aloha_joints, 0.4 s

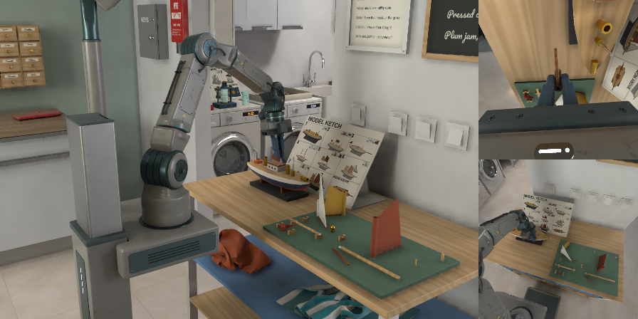R joints -30 26 -20 99 -4 59 -78, 549 80 191, 0 -21 -98, 100 2 -1, 11. Torso joints 554. Camera -511 -1269 671, 53 80 -28, 84 -55 0
[-0.525, 0.455, -0.354, 1.728, -0.066, 1.031, -1.359, 0.10, 0.554]

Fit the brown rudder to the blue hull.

[-0.617, 0.601, -0.289, 1.513, -0.039, 1.128, -1.207, 0.00, 0.554]
